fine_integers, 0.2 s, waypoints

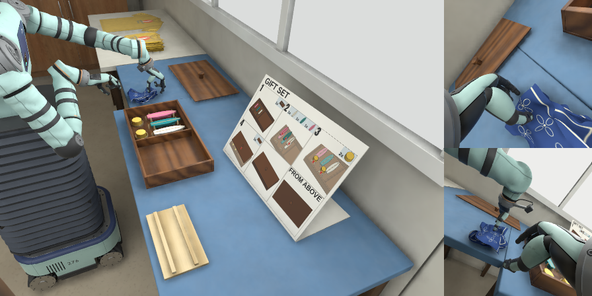R 361 1 87, 42 21 -88, 90 -21 38, 26, tips 12 13 105, 13 66 105, 5 37 62. L 542 58 19, -26 1 -97, -97 -1 26, 28, tips 13 -11 104, 13 -67 105, 5 -37 63. Base. Camera 294 -1203 677, 33 71 -62, 91 -41 2
36065,54,8700,22481,18974,7169,2596,1249,1266,10501,1294,6581,10534,548,3665,6209,54245,5790,1940,20909,-20811,-2868,2797,1279,-1146,10436,1260,-6746,10520,521,-3659,6264,0,0,0

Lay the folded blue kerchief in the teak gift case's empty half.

36076,72,8695,22481,18973,7173,2589,1255,1271,10503,1265,6544,10574,547,3673,6210,53983,5742,1781,20921,-20836,-2842,2407,1279,-1446,10436,1270,-6556,10527,520,-3642,6204,-30,83,9
